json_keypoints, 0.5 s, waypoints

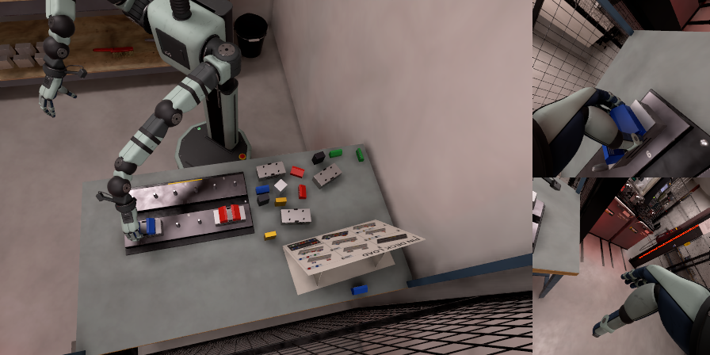R 539 -160 1178, 0 0 -100, 100 0 0, 81, tips 13 -10 103, 18 89 104, 3 90 105, -11 90 102. L 721 264 974, -4 2 -100, -71 -70 1, 54, tips 13 -5 105, 17 -71 105, 3 -71 105, -11 -63 103. Base. Camera 753 757 2129, -38 -17 -91, -55 83 8
{"right": {"points": [539.5, -159.8, 1297.8, 488.9, -159.8, 1177.9, 589.5, -159.8, 1177.6], "thumb": [12.5, -10.3, 103.3], "index": [17.7, 89.0, 104.3], "middle": [3.3, 89.6, 105.3], "ring": [-10.5, 89.9, 102.2]}, "left": {"points": [725.5, 261.2, 1094.2, 694.5, 238.3, 974.7, 747.0, 289.8, 973.9], "thumb": [13.0, -5.2, 104.5], "index": [17.5, -71.3, 105.5], "middle": [2.7, -71.4, 105.4], "ring": [-10.6, -63.3, 102.6]}, "base": [0.0, 0.0, 0.000]}

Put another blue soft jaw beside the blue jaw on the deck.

{"right": {"points": [539.5, -159.9, 1297.9, 489.0, -159.9, 1178.0, 589.6, -159.9, 1177.8]}, "left": {"points": [715.2, 270.0, 1138.9, 678.4, 243.8, 1019.6, 742.1, 302.0, 1018.4], "thumb": [13.2, -0.4, 104.1], "index": [17.7, -77.6, 105.5], "middle": [2.9, -77.6, 105.4], "ring": [-10.6, -75.4, 102.6]}}
